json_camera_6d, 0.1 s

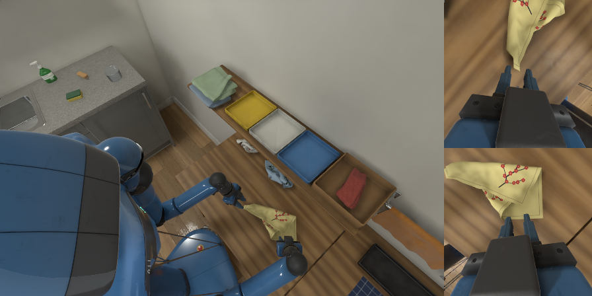R 279 414 978, 10 7 99, 99 0 -10, 25. L 97 274 1088, 51 59 62, -36 81 -47, 30. Base. Camera 1138, -9 -54 -84
{"right": {"position": [0.279, 0.414, 0.978], "rotation": [0.011, -0.997, 0.070, 0.995, 0.004, -0.103], "gripper": 0.025}, "left": {"position": [0.097, 0.274, 1.088], "rotation": [0.781, -0.024, -0.625, -0.355, 0.806, -0.474], "gripper": 0.030}, "base": [0.000, 0.000, 0.000]}

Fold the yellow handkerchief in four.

{"right": {"position": [0.280, 0.413, 0.980], "rotation": [0.008, -0.997, 0.071, 0.995, 0.001, -0.102], "gripper": 0.025}, "left": {"position": [0.098, 0.274, 1.089], "rotation": [0.782, -0.027, -0.623, -0.351, 0.806, -0.476], "gripper": 0.030}, "base": [0.000, 0.000, 0.000]}
